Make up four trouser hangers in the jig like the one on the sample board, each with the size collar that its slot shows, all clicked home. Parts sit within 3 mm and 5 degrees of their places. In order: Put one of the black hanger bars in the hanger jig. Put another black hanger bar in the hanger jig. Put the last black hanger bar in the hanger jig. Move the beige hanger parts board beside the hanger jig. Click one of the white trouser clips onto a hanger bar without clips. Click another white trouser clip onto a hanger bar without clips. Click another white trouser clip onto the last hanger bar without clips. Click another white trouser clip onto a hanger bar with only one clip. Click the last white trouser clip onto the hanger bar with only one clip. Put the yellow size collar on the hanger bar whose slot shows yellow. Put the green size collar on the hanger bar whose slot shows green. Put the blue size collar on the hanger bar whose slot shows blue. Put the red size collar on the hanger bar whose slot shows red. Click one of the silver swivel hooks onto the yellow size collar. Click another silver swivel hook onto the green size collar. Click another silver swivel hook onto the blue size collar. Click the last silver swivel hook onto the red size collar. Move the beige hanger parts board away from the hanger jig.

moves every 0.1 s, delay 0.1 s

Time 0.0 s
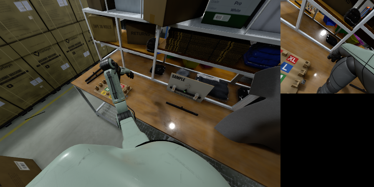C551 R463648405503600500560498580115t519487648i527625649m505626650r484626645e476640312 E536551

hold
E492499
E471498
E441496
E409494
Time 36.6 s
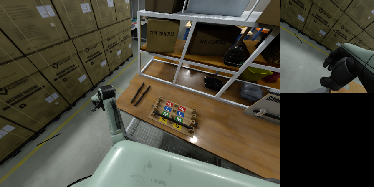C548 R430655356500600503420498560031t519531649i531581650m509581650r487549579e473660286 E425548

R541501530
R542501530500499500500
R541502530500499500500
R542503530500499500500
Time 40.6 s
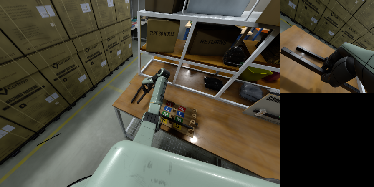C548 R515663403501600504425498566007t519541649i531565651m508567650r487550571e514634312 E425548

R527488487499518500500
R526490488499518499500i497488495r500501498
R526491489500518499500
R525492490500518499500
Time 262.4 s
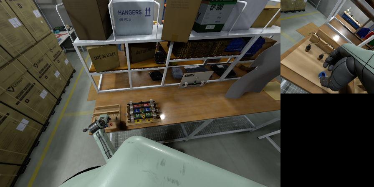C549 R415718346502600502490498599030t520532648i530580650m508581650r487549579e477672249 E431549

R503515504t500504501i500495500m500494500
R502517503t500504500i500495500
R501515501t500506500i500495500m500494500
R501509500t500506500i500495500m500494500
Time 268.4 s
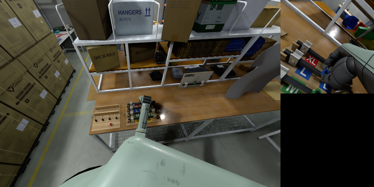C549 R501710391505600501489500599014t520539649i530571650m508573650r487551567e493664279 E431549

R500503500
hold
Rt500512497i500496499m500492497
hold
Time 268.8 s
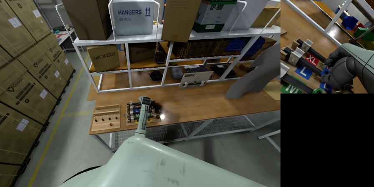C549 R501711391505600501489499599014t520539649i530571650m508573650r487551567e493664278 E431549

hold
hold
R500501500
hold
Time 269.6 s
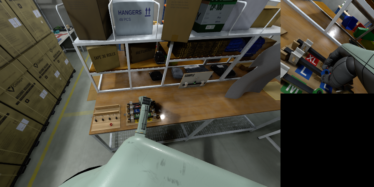C549 R501712391505600501489499599014t520538649i531571649m508573650r487551567e493664278 E431549

R500500500t500503499i500499500m500498499
Rt500499500i501500500m499500500
R500500500i500501500m500501500
Rm500501500
Rt500499500i500502500m500501500
Rt500497500i500503500m500503500
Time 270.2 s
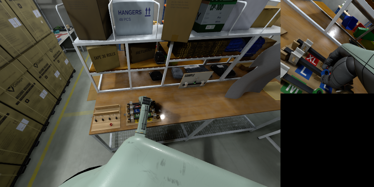C549 R501711391505600501489500599018t520536649i531572650m508575651r487551567e493664278 E431549

Rt500494500i500507500m500507500r500499503
Rm500506499r500497507
R500494499t500498499m500503499r500497508
R500484499i500502500r500499507
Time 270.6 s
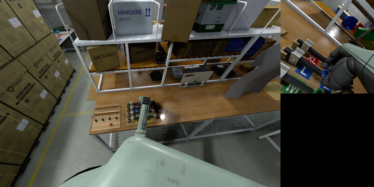C549 R501711391505600501489499599030t520531649i531579650m508581650r487548574e493664278 E431549

R496476495r500500505
R488472485500502500500
R480476474500506500500r500500502
R472484466500510501500
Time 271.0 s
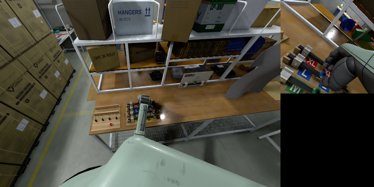C549 R496700385505600502494499600030t520532648i531580650m508581650r487548579e491666273 E431549

R466491463500514501500
R463496464499516500500
R462499466499517500500
R461500467500518501500
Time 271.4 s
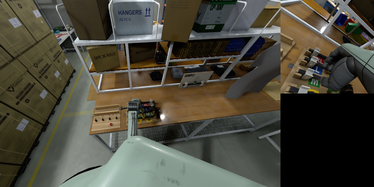C549 R480697370505600501517498598030t520532648i531580650m508581650r487548579e484671259 E431549

R460502470500518501500
R460504474499518500500
R458506477499518500500
R454508480499517501500
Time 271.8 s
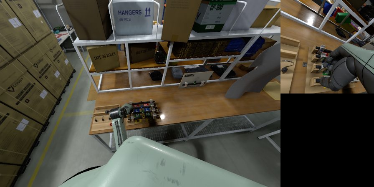C549 R463698358504600501544497590030t520532648i531580650m508581650r487548579e480672253 E431549

R452511483499517501500
R452513487500518501500
R452516490500517501500
R452518492499516501500
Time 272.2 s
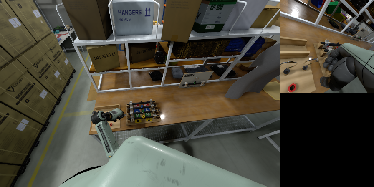C549 R442704353503600501567497575030t520532648i531580650m508581650r487548579e472670257 E431549

R456521494499513501500
R464525497499507500500
R475526498499503500500
R488523499500501501500
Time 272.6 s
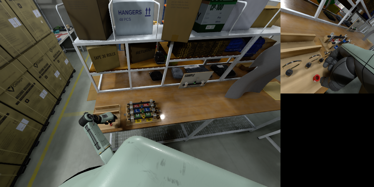C549 R426714351504600499576497565030t520532648i531580650m508581650r487548579e463667263 E431549

R498516500
R501507500500500501500
hold
hold
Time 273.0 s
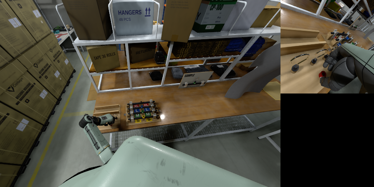C549 R425718351503600500577498564030t520532648i531580650m508581650r487548579e463667263 E431549

hold
R502507500t500502500i500497500m500497500
R505513500t500504500i500495500m500495500
R505516500i500495500
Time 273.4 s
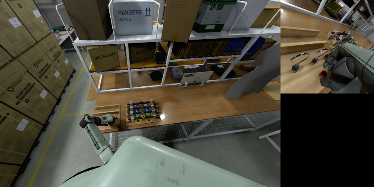C549 R426721351503600499576498564025t520533648i531577650m508578650r487548579e464667262 E431549

R502515500t500503500i500495500m500495500
R501509500t500503500i500495500m500495500
Ri500495500m500495500
Rt500498500i500495500m500499500
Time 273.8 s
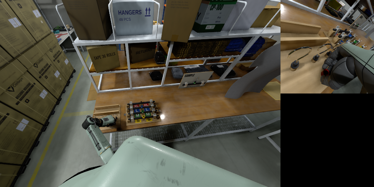C549 R427726351503600500577498564018t520536649i531572650m508573650r487548579e464667262 E431549

Rt500502499i499499499m500499499
Rt500509498i499497499m500496498r500500498
Rt501512497i499498499r500500496
Rm499495498
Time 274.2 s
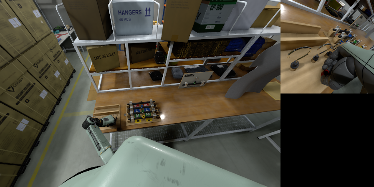C549 R427726351503600500576498564015t520538648i530570650m509573650r487549577e464667262 E431549

Ri499496499m499494498r500500496
Rr500500497
Rr500500497
R500495500t500509498r500501497
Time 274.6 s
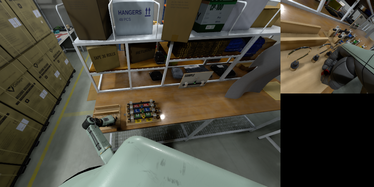C549 R427726351503600500576498564015t520538648i530570650m508572650r487549573e464667262 E431549

R501485500
R502474500r500501497
R503465500
R513463502499498501500t500510498r500501497
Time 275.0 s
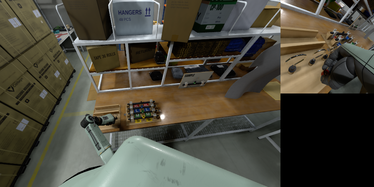C549 R428715351502600500576498564015t520537648i530570650m508572650r487550569e464667262 E431549

R529467507499495501500t500512497i500495498m500493497
R542474511498491501500t500513496i500494498r500502499
R547479514498488503500t500514496i499494498m500492497
R548483518498485503500i499495498
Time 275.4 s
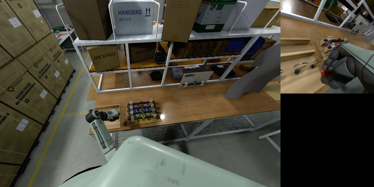C549 R444702355499600497567503574014t520538648i531569650m508572650r487552568e472669260 E431549

R546487522498484503500
R543490526498484504500
R542491529498484504500
R541493531498483503500
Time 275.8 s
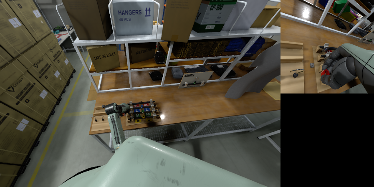C549 R463697366494600492546510588014t519538648i531569649m508572650r487552568e479669264 E431549

R539496532499483503500
R537497533499484504500
R535497536498484504500
R533498539498484503500
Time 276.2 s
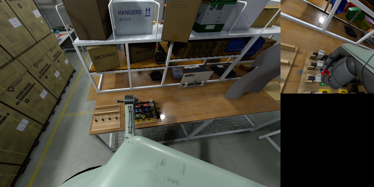C549 R480695380491599487521515597014t519538648i531569649m508572650r487552568e486665277 E431549

R532499541498484503500
R529501540499485504500
R525504536499487503500
R522508532499489502500
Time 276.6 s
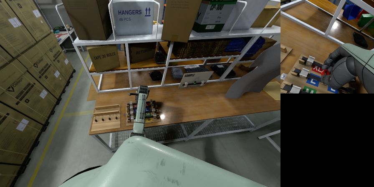C549 R493696397489598481497519598014t519538648i531569649m508572650r487552568e495654296 E431549

R519511529500493502500
R515515526501496501500
R509516517501498500500
R504515508501499500500
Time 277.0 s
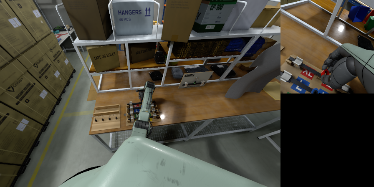C549 R500702407489597479488520597014t519538648i531569649m508572650r487552568e500644307 E431549

R500510502
R499504500
hold
hold
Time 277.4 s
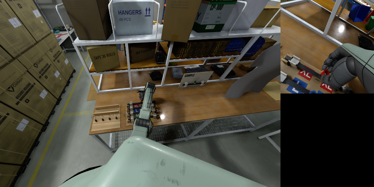C549 R501705408489597480487519597014t519538648i531569649m508572650r487552568e501643308 E431549

R498504497501501499500
R498507495502501499500
R498505494t502513496m499491496
R498502494501500500500
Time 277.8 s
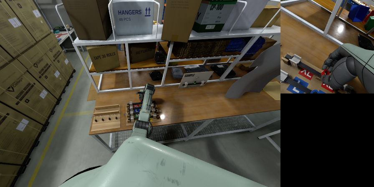C549 R500707406489598482489517598014t519538648i531569649m508572650r487552568e500646305 E431549

R498501497502500499500
R499504498503500498500
R498505497507500496500
R497504496511500494500
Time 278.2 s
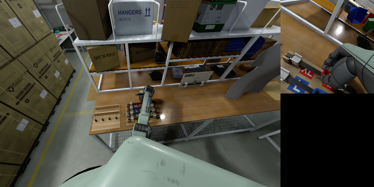C549 R500708405493599488489511599014t520538648i531570649m508572650r487552568e498651300 E431549

R497501496508500495500
hold
hold
R500501500
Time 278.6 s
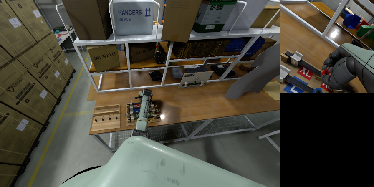C549 R499709405498600495490504599014t520538648i531570650m508572650r487552568e496655295 E431549

R500501500500500500500
R499502498505500497500
R498505497509500495500
R499507497507500496500
